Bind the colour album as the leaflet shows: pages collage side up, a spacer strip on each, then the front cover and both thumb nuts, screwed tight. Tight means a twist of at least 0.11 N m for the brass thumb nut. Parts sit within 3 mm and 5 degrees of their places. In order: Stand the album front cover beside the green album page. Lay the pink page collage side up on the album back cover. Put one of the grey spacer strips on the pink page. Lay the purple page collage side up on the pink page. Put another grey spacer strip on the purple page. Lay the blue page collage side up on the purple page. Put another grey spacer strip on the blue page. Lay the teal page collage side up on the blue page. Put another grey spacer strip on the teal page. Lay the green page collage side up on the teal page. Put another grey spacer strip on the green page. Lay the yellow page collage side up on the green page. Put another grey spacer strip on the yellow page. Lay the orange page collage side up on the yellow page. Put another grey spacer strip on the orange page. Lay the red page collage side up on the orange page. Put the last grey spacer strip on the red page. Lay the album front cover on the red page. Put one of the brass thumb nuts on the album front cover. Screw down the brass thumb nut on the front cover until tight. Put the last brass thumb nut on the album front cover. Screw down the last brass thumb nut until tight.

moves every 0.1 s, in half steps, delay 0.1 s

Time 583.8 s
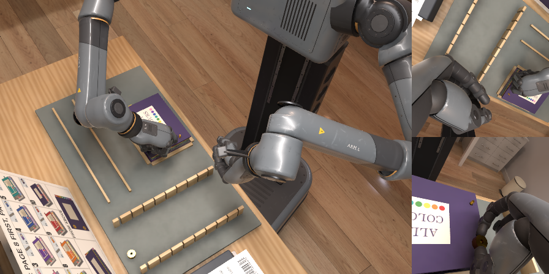C556 R483765417503600501600497500006t516530607i525559609m506546564r486543556e448691493 L519711386470536588505408539005t517464624i524442624m506442624r486442621e623693371

hold
hold
R500500500500506500500
R501500498500514500500
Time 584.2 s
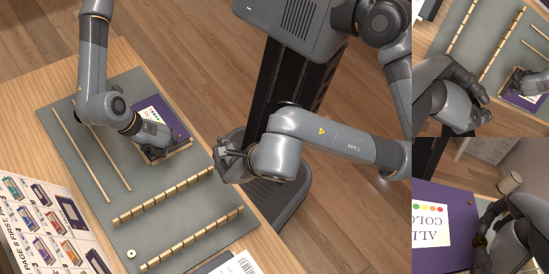C556 R483765417503600500600497498006t517530607i525559609m506546564r486543556e448691494 L519711386470536588505408539005t517464624i524442624m506442624r486442621e623693371

R499500497500524500500
R498498499500530500500
R498500499500534500500
R498500499500534500500
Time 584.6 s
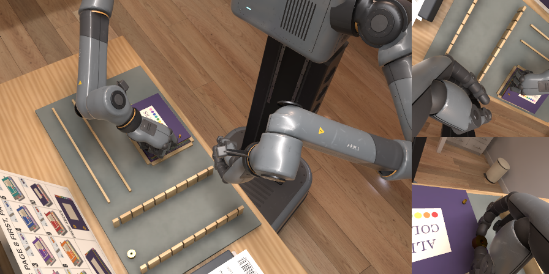C556 R482765417503600500597497476006t516530607i525559608m506546564r486543556e447690500 L519711386470536588505408539005t517464624i524442624m506442624r486442621e623693371

R498500499500534500500
R498500499500534500500
R498500499500534500500
R497500498500534500500
